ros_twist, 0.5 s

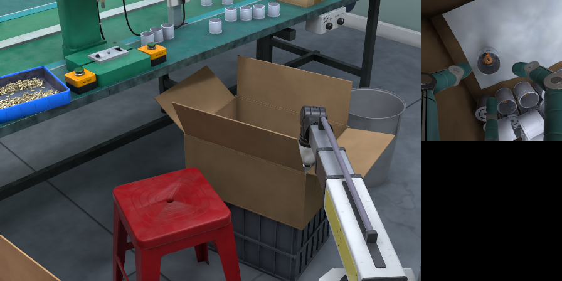R 135 -686 365, 11 1 -99, 17 -99 1, 64, tips 0 -40 146, 35 20 147, -34 20 147. Camera 338 959 1513, 5 -86 -51, -100 -4 -2

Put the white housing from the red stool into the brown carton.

twist: {linear: {x: 0.000, y: 0.000, z: 0.099}, angular: {x: 0.00, y: -0.01, z: 0.00}}
gripper: {position: 0.064}
thumb: {thumb_x: 0.000, thumb_y: 0.000, thumb_z: 0.000}
index: {index_x: 0.000, index_y: 0.000, index_z: 0.000}
middle: {middle_x: 0.000, middle_y: 0.000, middle_z: 0.000}
